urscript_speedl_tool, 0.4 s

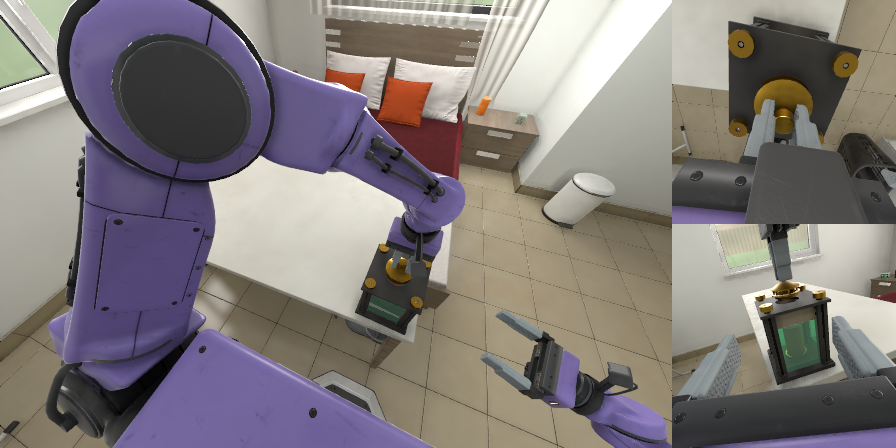R 330 505 115, -77 -4 63, 63 0 77, 94. L 154 466 264, 0 100 0, 91 0 -42, 21. Base. Camera 694, 0 77 63, 100 0 0

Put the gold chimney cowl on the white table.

speedl(in_tool([0.000, 0.000, 0.000, 0.00, 0.00, 0.00]), a=5) # right
rq_move(0) # right
speedl(in_tool([-0.001, 0.002, -0.019, 0.00, 0.00, 0.00]), a=5) # left
rq_move(214) # left
set_base([0.000, 0.000, 0.000])
